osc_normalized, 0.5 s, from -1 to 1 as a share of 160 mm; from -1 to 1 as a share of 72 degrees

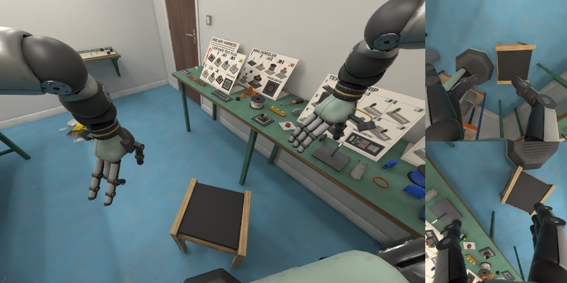R 400 -422 260, 0 0 -100, 0 100 0, 126, tips 0 -75 145, 23 74 147, 0 74 147, -23 74 147. L 454 149 214, 0 0 -100, 82 -57 0, 57, tips 0 38 145, 23 -102 130, 0 -36 146, -23 -99 133. Base. Head -14 43. Camera 133 -21 587, 71 -17 -69, -24 -97 0

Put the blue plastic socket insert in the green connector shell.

[0.000, -0.002, -0.001, 0.000, 0.000, 0.000, -1.00, 0.000, 0.000, 0.000, 0.000, 0.000, 0.000, 0.000, 0.000, 0.000, 0.000, 0.000, 0.000, 0.000, -0.002, 0.000, 0.000, 0.000, 0.000, 0.09, 0.000, 0.000, 0.000, 0.000, 0.000, 0.000, 0.000, 0.000, 0.000, 0.000, 0.000, 0.000, -0.265, -0.668, 0.025, 0.000, 0.000]
